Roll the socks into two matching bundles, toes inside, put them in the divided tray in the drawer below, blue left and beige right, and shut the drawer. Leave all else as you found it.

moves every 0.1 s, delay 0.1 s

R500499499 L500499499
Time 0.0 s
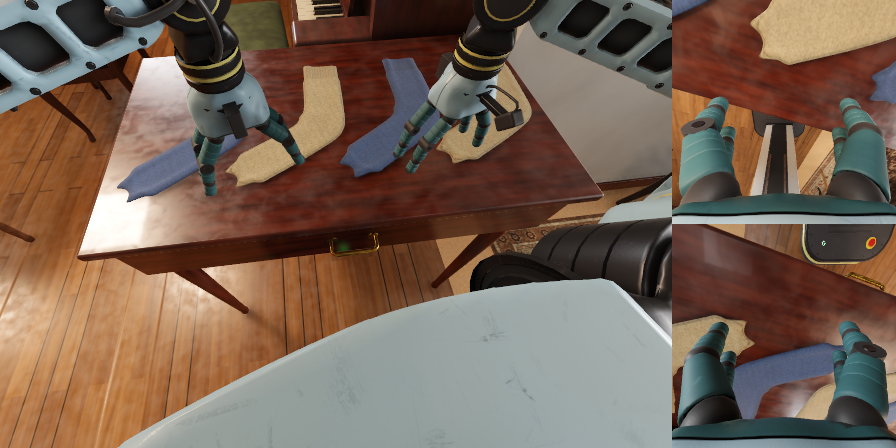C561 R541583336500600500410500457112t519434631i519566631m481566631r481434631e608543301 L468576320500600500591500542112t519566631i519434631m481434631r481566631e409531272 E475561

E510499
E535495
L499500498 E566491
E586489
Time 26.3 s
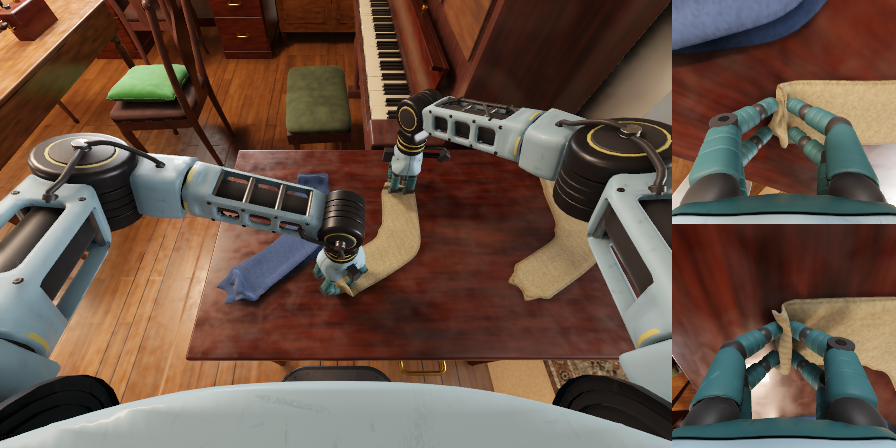C558 R539636367500600500494500400003t518492632i519511631m481510631r481489631e575555304 L500636305500600500586500552006t518509631i519487631m481479631r481512631e427561305 E500558

R500457498t500507499i500493499m500495500r500505500 L500457499t500496500r500496500
R500448498t500503499i500497499m500494500r500500499 L500449498t500496500r500496500
R500446499m500493499r500500499e505475499 L500448499t500496500e498486501
R500460499t500505498i500494498m500496499r500504499e502481499 L499462499t500495500r500496500e497481501
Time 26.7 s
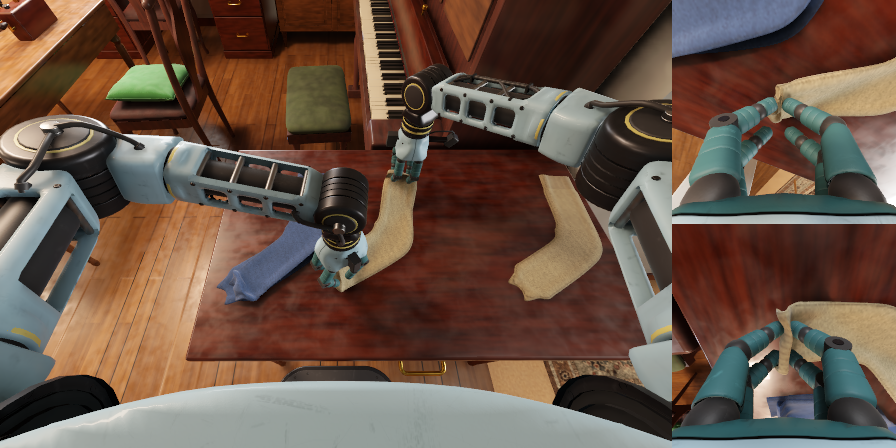C558 R539623366500600501494501400002t518494633i519511633m481508632r481490632e579549304 L501623305500600500586500551003t518505631i519486631m481479631r481508631e425554306 E500558

Rt500514493i500480491m500484491r500519492 L499480499r500496501
Rt500523487i500468481m500473481r500532482
Rt500529481i500460472m500464472r500539473 Lr500496500
Lt500494497i500509497m500507498r500493496
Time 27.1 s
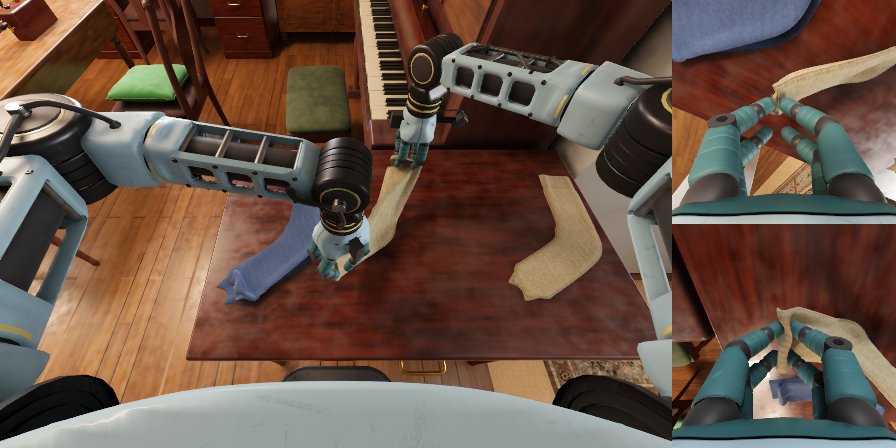C558 R539613367500600500494500400000t518494633i519511632m481506632r481490632e580544303 L500613305500600500586500551002t518502632i519484632m481479631r481504631e425549306 E500558

Lt500485492i500523490m500522492r500481488
Lt500477485i500535479m500533483r500472478
Lt500475483i500538476m500531482r500474478 B500497500
Lm500529483 B499488500
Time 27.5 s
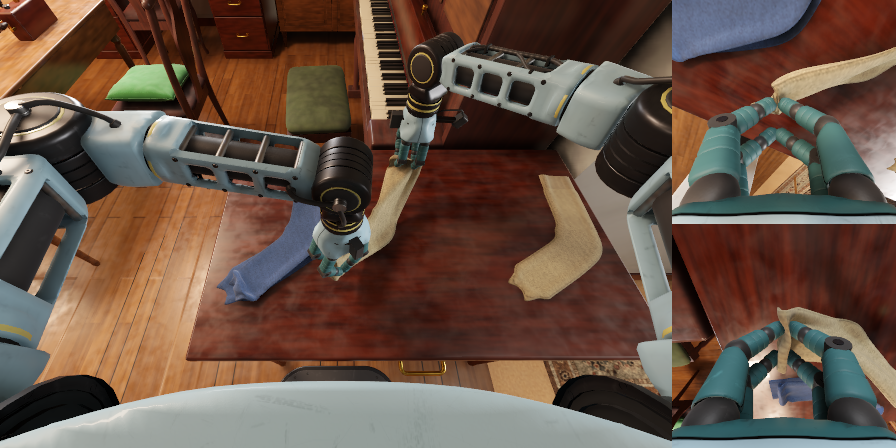C558 R539613366500600500494500400000t519494632i519510632m481506632r481490632e580544303 L500613305500600500586500552000t518501631i519485631m481486629r481496627e425549306 E500558

Lr500475480 B497475500
B496463499
B495454499
B495447499
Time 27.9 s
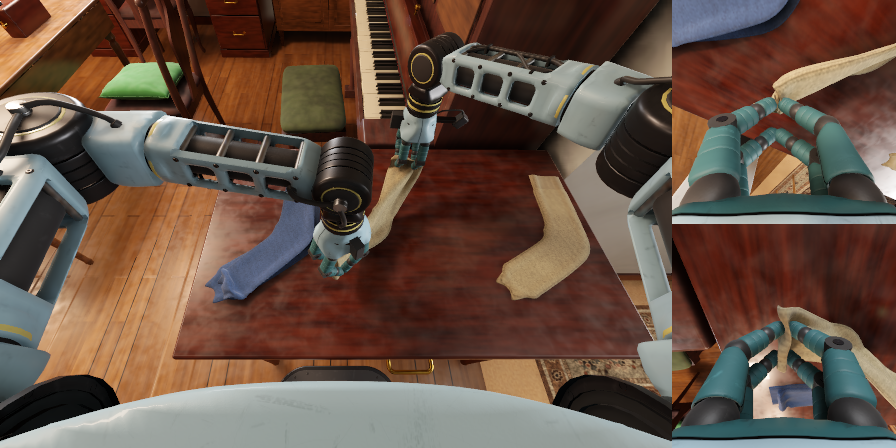C558 R540613366501600500494500400000t519494632i519510632m481506632r481490632e582544303 L501613305500600500586500551000t518501631i519485631m481486629r481496627e427549306 E500558

B494443499
B494441498
B494442498
B494445499
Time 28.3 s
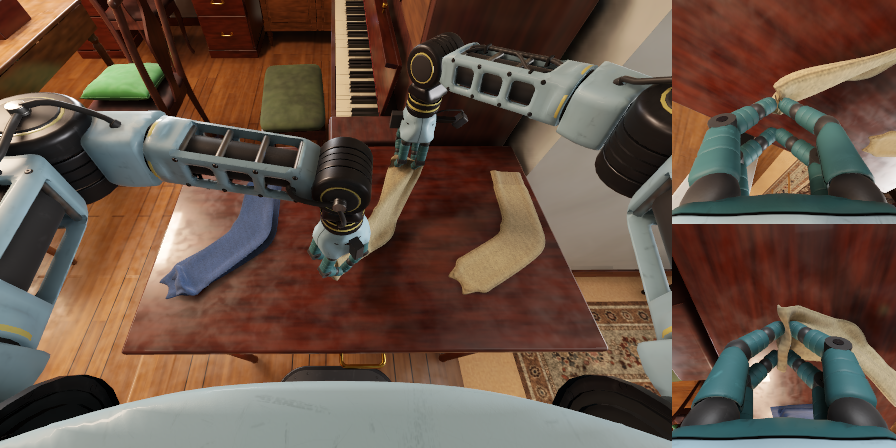C558 R539613366500600500494500400000t519494632i519510632m481506632r481490632e580544303 L500613305500600500586500552000t518501631i519485631m481486629r481496627e425549306 E500558

B495451499
B496460499
B497470499
B498482500
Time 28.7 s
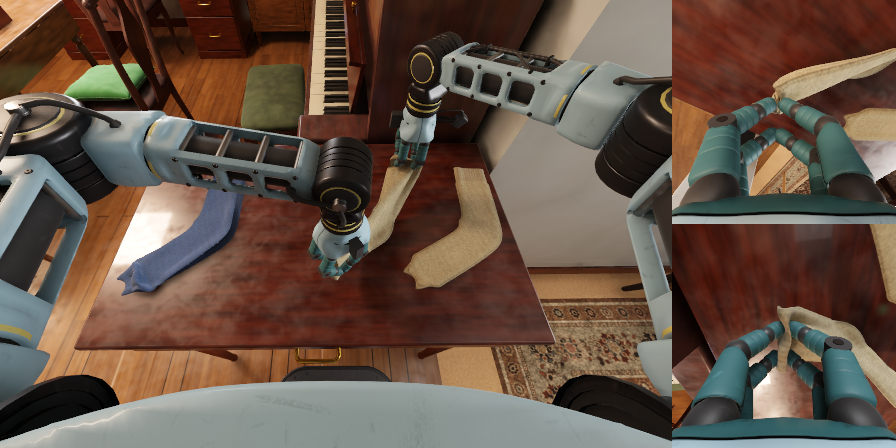C558 R538613367500600500494500400000t519494632i519510632m481506632r481490632e579544304 L500613305499600500586501552000t518501631i519485631m481486629r481496627e423549306 E500558

hold
hold
hold
hold
